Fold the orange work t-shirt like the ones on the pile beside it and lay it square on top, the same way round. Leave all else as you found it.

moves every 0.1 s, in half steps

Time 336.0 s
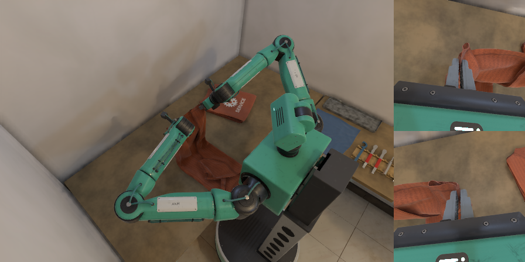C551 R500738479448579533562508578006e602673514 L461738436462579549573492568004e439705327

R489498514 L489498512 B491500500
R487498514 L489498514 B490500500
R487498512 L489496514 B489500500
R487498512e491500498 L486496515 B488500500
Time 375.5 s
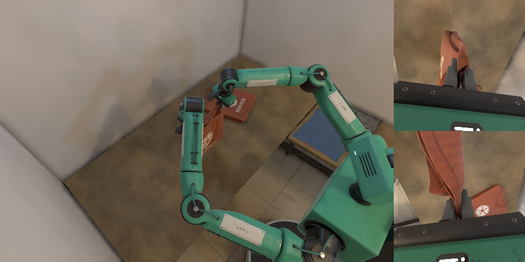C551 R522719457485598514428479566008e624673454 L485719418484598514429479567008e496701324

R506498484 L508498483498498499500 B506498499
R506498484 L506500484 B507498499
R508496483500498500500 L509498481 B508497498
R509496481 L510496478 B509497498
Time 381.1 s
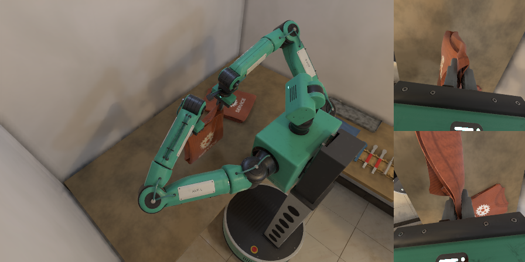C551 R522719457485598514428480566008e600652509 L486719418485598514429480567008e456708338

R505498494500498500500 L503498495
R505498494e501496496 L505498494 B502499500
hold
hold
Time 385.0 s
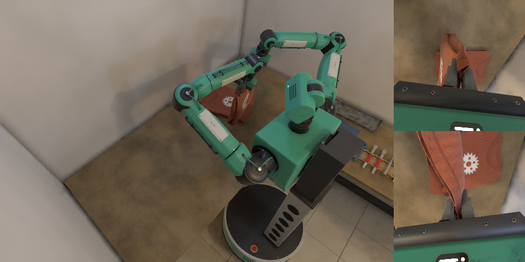C551 R576723537480597511415477547008e678686539 L550724489480597510416477549008e486673429

R538506551498494494500e526518497 L545508547499494496500
R535504550498496494500e522518498 L542506544498496494500
R534506546498496494500e518516497 L541506540498496494500
R531508543499496496500 L538508537499496496500
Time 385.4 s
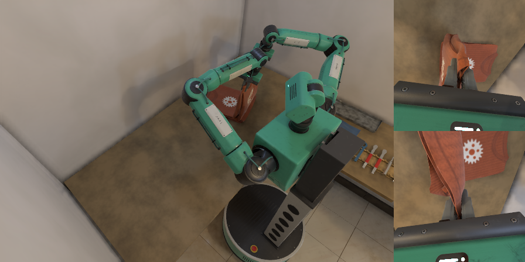C551 R584725549483598508412482545008e684690538 L560726499483598508413481546008e495674439

R530506539499496496500 L537508535499496496500
R529506535499498496500 L535508534
R524506533499498496500 L532508530499498496500e534506525
R521506529501496496500 L526506526499498496500e529506521
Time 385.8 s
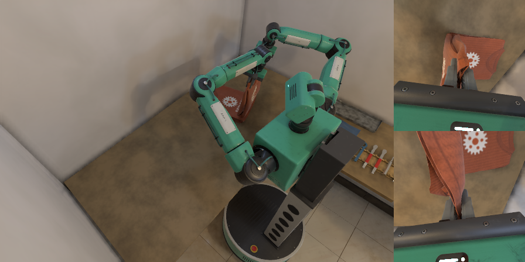C551 R590727557486599506411484543008e687694537 L568728508485599506412484545008e503676445

R520504525 L523504520501498496500
R516504520499498498500 L520504517501498496500
R513504515 L517504514499498498500
R509502508499498498500
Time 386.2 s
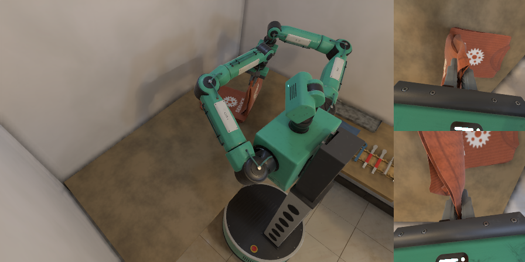C551 R594729563487599506410486541008e689695537 L572730512487599505411486544008e508678449

L504500499
R499496496
L499496496
hold
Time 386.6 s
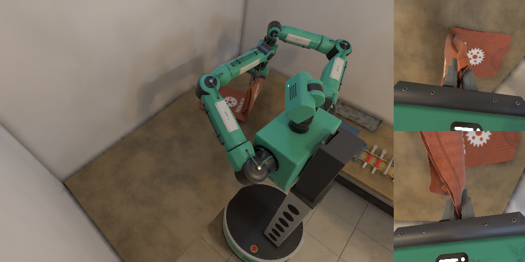C551 R594729563488599506410486541008e689695537 L572730513487599505411486543008e508678449

hold
R499496496 L498498494
R498496494
hold
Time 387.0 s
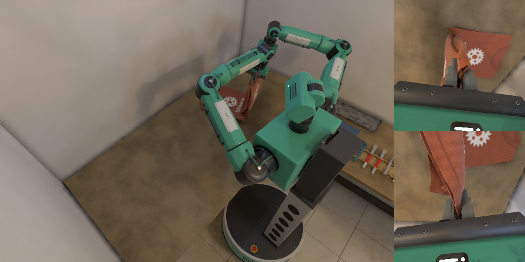C551 R594729563488599506410486541008e689695537 L572730513487599505411486543008e508678449

hold
L499498496
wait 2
R501506498499500498500 L499506498499498498500
R501518498 L498516501499498496500
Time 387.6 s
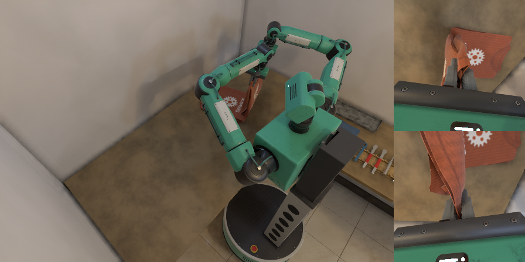C551 R594730563488599505410487541008e689696537 L572731513488599505411487543008e508679449

R501526498499500498500 L494524502499500496500
R502526499499500496500 L492524502499500496500
R501526498499500496500 L488524503499500496500
R499528496499500496500 L485524504
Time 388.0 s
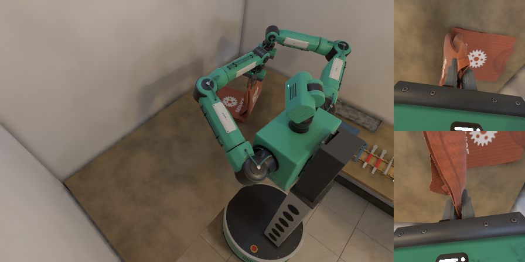C551 R594737563490599505410489541008e688697538 L570737514491599504410490543008e505683450

R494528500 L481526506499500498500
R487526504499500498500e485496506 L478526509
R476526509 L472526510499500498500
R468526511499500498500 L470528511e487518500
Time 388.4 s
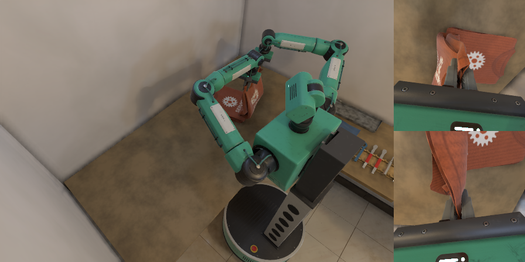C551 R591743565492600504409491542008e686697539 L564743517492600503410491543008e502687450

R466528512 L471528508499502498500e487516500
R470528511499500498500 L471528508499502496500
R472528510499500498500 L472528510
R469528509499500498500 L470530511499500498500
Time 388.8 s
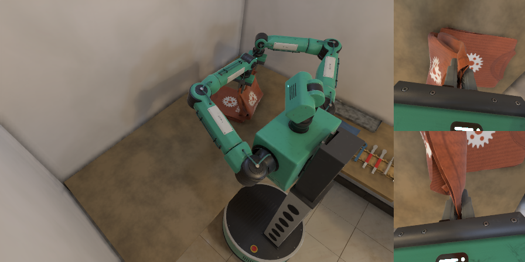C551 R584750568494600503409493542008e678697542 L558750520494600502411493544008e499691450

R469528509499502498500 L470530511499500498500
R470530511499502496500 L468530511499500496500
R470530513 L468528511
R468530513499500498500 L468530511499500498500
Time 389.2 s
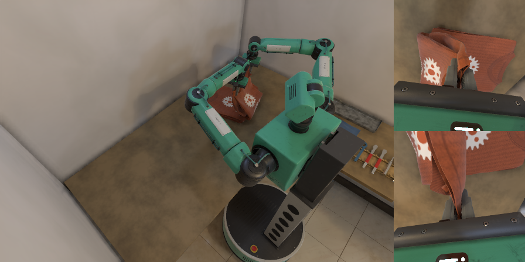C551 R577757571496600502410495543008e670698545 L551757523496600502410495544008e495697449

R470528511499500496500 L472530512499502496500
R470530511 L472530512
R470528511499500498500 L472530510498500499500e496520501
R472528510499500496500 L472528510497500497500e496520501
